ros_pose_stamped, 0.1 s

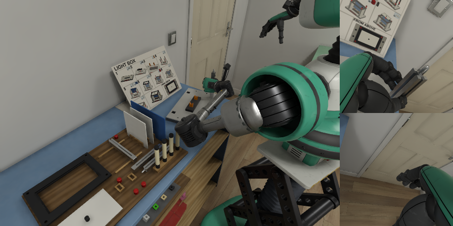R 446 -306 1251, 0 0 -100, 100 0 0, 96, tips 15 -12 123, 21 106 124, 4 106 125, -13 107 122, -28 104 102. L 554 -52 1020, 56 -73 -40, -77 -63 7, 14, tips 15 -32 124, 24 -61 125, 6 -62 125, -10 -43 56, -22 -42 51. Base. Camera -211 638 1554, 70 -38 -60, -48 -88 -1
right_pose: {position: {x: 0.4458, y: -0.3056, z: 1.2514}, orientation: {x: -0.707, y: -0.708, z: 0.001, w: 0.001}}
right_gripper: {position: 0.0960}
right_thumb: {thumb_x: 0.0149, thumb_y: -0.0119, thumb_z: 0.1231}
right_index: {index_x: 0.0211, index_y: 0.1056, index_z: 0.1242}
right_middle: {middle_x: 0.0039, middle_y: 0.1062, middle_z: 0.1253}
right_ring: {ring_x: -0.0125, ring_y: 0.1067, ring_z: 0.1216}
right_little: {little_x: -0.0282, little_y: 0.1044, little_z: 0.1022}
left_pose: {position: {x: 0.5539, y: -0.0517, z: 1.0204}, orientation: {x: 0.763, y: -0.341, z: 0.484, w: 0.261}}
left_gripper: {position: 0.0142}
left_thumb: {thumb_x: 0.0153, thumb_y: -0.0323, thumb_z: 0.1244}
left_index: {index_x: 0.0238, index_y: -0.0610, index_z: 0.1251}
left_middle: {middle_x: 0.0062, middle_y: -0.0621, middle_z: 0.1255}
left_ring: {ring_x: -0.0099, ring_y: -0.0428, ring_z: 0.0557}
left_little: {little_x: -0.0219, little_y: -0.0419, little_z: 0.0505}
base: {forward: 0.0000, left: 0.0000, turn_left: 0.000}

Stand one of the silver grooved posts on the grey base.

right_pose: {position: {x: 0.4456, y: -0.3055, z: 1.2515}, orientation: {x: -0.707, y: -0.708, z: 0.001, w: 0.001}}
left_pose: {position: {x: 0.5535, y: -0.0507, z: 1.0202}, orientation: {x: 0.762, y: -0.341, z: 0.484, w: 0.261}}
left_gripper: {position: 0.0004}
left_thumb: {thumb_x: 0.0182, thumb_y: -0.0512, thumb_z: 0.1183}
left_index: {index_x: 0.0225, index_y: -0.0521, index_z: 0.1223}
left_middle: {middle_x: 0.0060, middle_y: -0.0538, middle_z: 0.1223}
left_ring: {ring_x: -0.0100, ring_y: -0.0430, ring_z: 0.0557}
left_little: {little_x: -0.0212, little_y: -0.0411, little_z: 0.0510}
base: {forward: 0.0001, left: -0.0001, turn_left: 0.000}
